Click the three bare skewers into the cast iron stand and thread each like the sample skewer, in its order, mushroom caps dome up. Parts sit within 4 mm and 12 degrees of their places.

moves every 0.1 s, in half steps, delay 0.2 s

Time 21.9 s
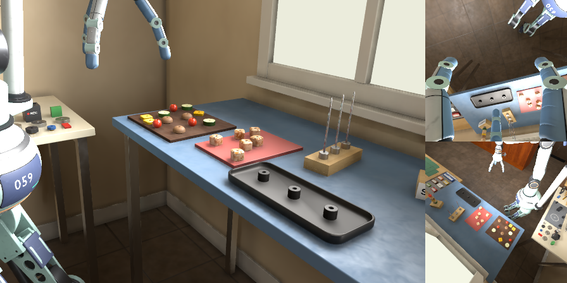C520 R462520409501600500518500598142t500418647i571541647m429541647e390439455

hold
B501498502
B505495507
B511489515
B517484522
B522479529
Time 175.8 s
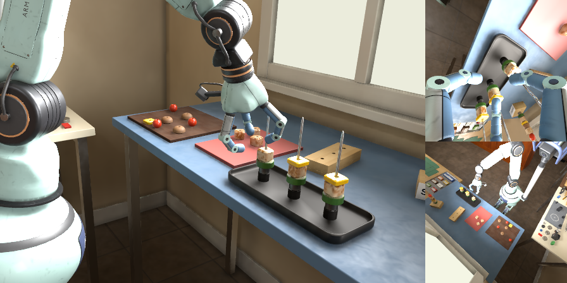C520 R521568442527595518577468555050t500466635i528516634m472516633e432461435

R443508590496500509500i501501500m499500500
R443508590496500509500
R442508592497500507500
R441510594498500508500
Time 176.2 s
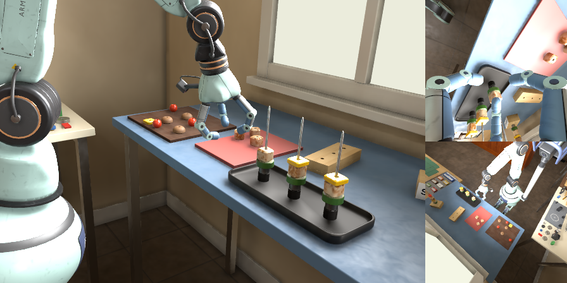C520 R508570462522597514579474556049t500467634i528516633m472516634e426459435

R442510592497498510500
R442508592496498509500
R441510594497500507500
R442510592497500507500
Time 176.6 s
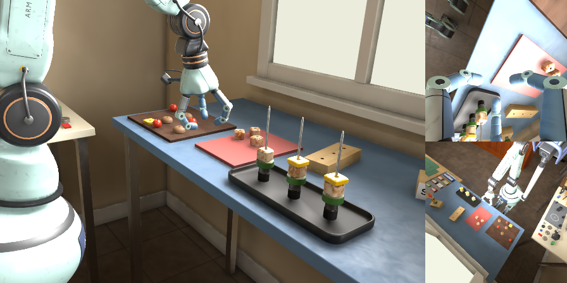C520 R495572482516598510580481557049t500467634i528517633m472516633e427460435

R441510594497500510500
R441510594497500510500
R443510595497500507500
R443510595497500507500
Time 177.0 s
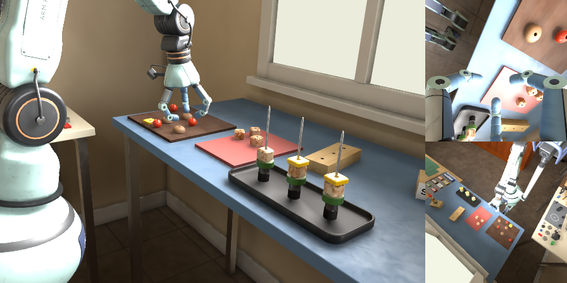C520 R482574503511599507581487557049t500467634i528517633m472516633e432461442

R442510592496500509500
R441510594497500510500
R441512594497500510500
R441512594496500509500
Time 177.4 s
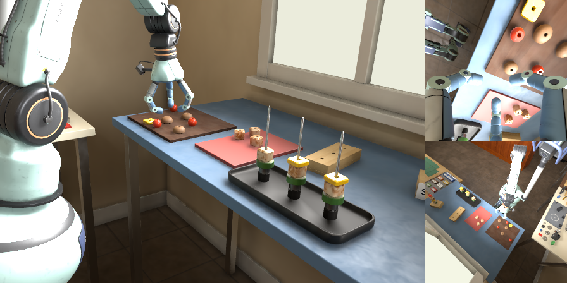C520 R470576520507600503581492558049t500467634i528517633m472516633e436464451

R443510590497500507500
R452510577497500505500
R460510559500500504500
R474508541
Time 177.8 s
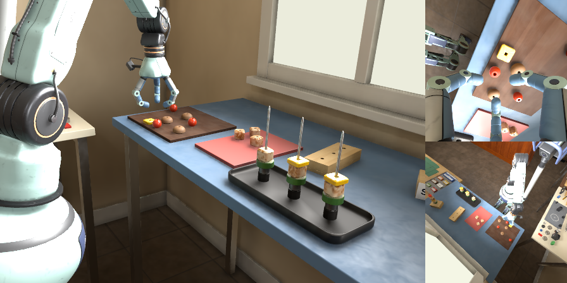C520 R458578540502600500582498558049t500467634i528517633m472516633e437470466

R484506523
R493504510
hold
hold
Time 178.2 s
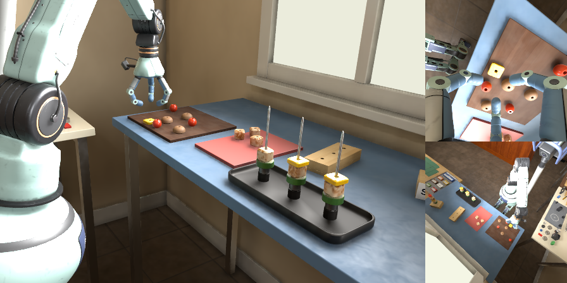C520 R452580548501600500582500558049t500467634i528517633m472516633e436474474

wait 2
R500520500499498502500
R499540502
R501548503
R502544501
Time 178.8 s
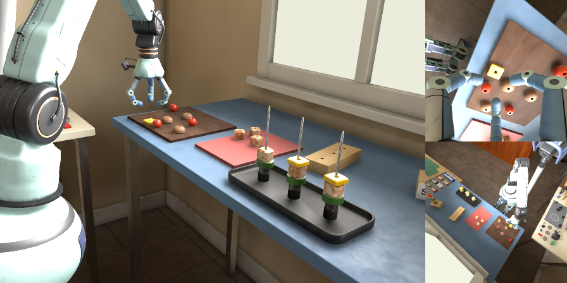C520 R452583548500600500581500558049t500467634i528517633m472516633e437475476

R500538500
R500530500
R500522500
R500516500
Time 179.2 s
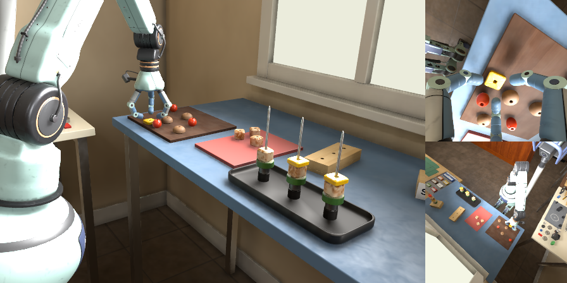C520 R452592548500600500581500558049t500467634i528517633m472516633e438478480

R500508500
hold
R500500500
hold
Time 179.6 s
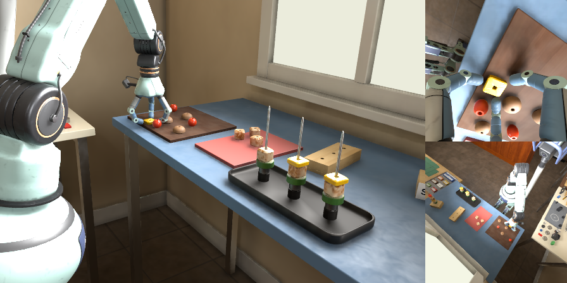C520 R452595548500600500581500558049t500467634i528517633m472516633e439479480

hold
Rt500505499i495497499m504498499
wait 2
Ri496497500m504498500
Rt500508500i496497500m504498500
Rt500507500i496498500m504498500
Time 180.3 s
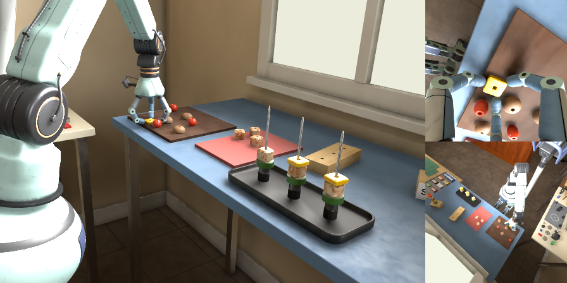C520 R452595548500600500581500558040t500472633i524514632m475514632e439479480

Rt500500499i498499500m502499500
Rt500499498i496498498m504497498
Rt500502497i493496496m507495496
Rt500506497i491495494m509495494
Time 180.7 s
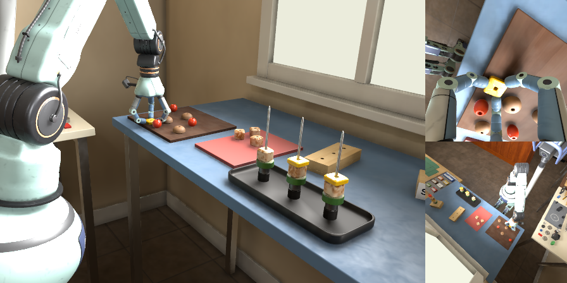C520 R452594548500600500581500558034t500476633i522512633m477513633e439479480

hold
hold
R504474495i491497495m509496495
R511448486
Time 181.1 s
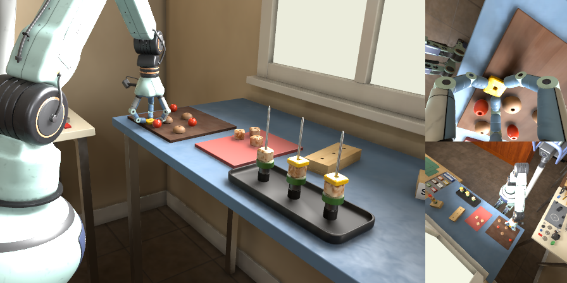C520 R452595548500600500581500558032t500477631i521510632m478512632e439479480

R532444462t500504498
R552454439
R563462426
R563464424
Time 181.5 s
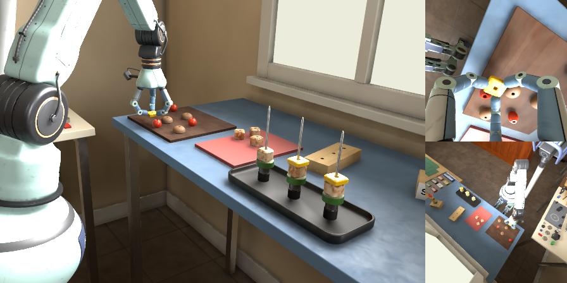C520 R457585542500600500581500558032t500477631i521510632m478512632e439473470

R563466424
R563466424i490498495m510497495
R565466425
R566466423
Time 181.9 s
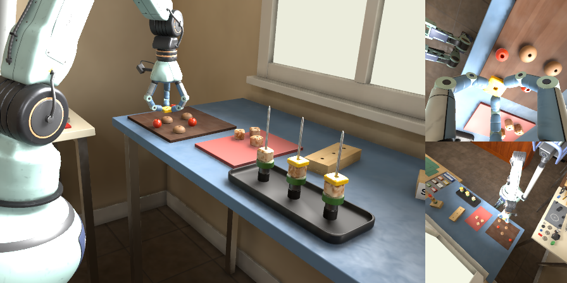C520 R471577525499600501581500558032t500477631i521510632m478512632e440467457

R564468422
R563468424
R566466423i490499495
R565466425
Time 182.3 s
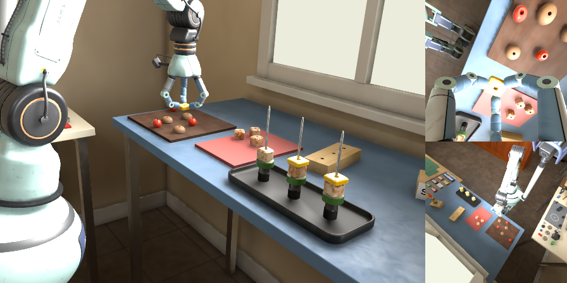C520 R484571511499600501581500558032t500477631i521511632m478512632e439465450

R565466425
R566466423
R565468425
R565468425
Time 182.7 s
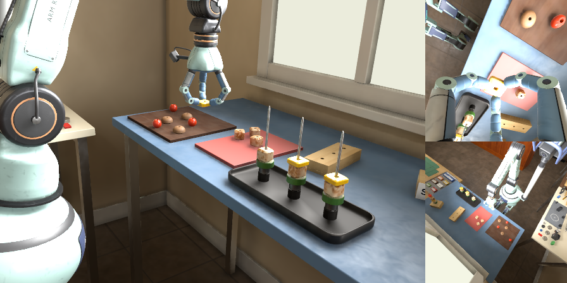C520 R498563494499600501581500558032t500478631i521511632m478512632e438463444

R566466423t500503499
R565466425
R565468425
R566468423i490499495
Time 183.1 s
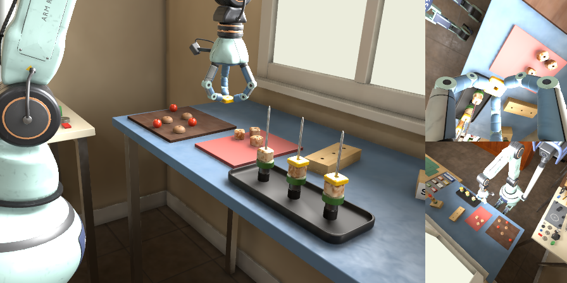C520 R512556477500600501581500559032t500478631i521511632m478512632e439463441

R565468425m511497494
R564470427
R556482436
R542496449i489499495
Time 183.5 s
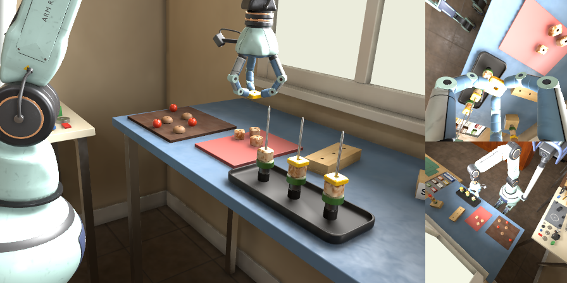C520 R526548460500600501581500558032t500478631i521511632m478512632e445465440

R529504467
R516506481
Rt500502499
R501500498
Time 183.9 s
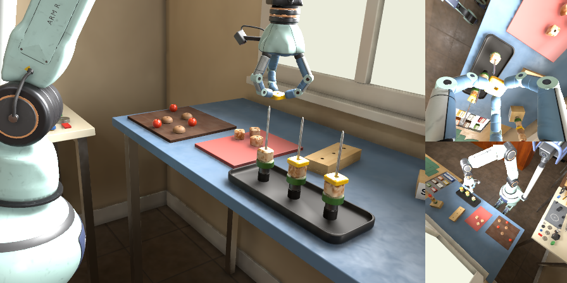C520 R537546449500600500581500559032t500478631i521511632m478512632e452468438

Rm511498494
hold
hold
R483506507500504500500m512497494
R470512512500508500500
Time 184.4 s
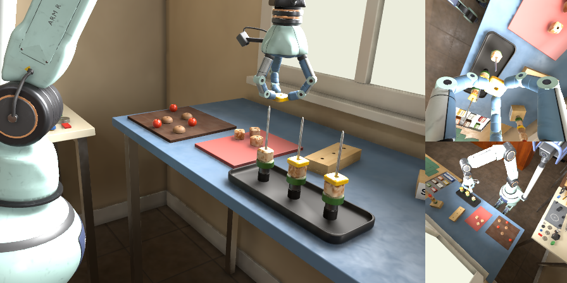C520 R537547448500600500581500558032t500478631i521512632m478512632e452468438

R475516510500506500500t500501499m512498494
R488518506
R497522501
R498526499
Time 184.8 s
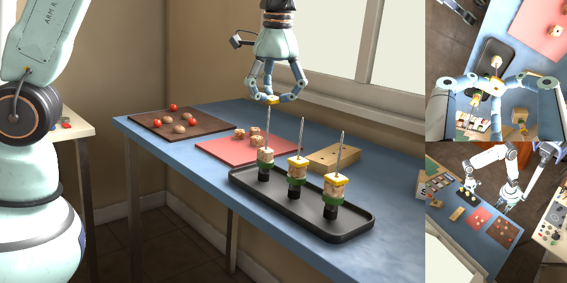C520 R532549450500600500583500555032t500478631i521512632m478512632e449466438

R498530499505502494500
R498536499509502486500
R498538499515500478500
R497538501518498471500
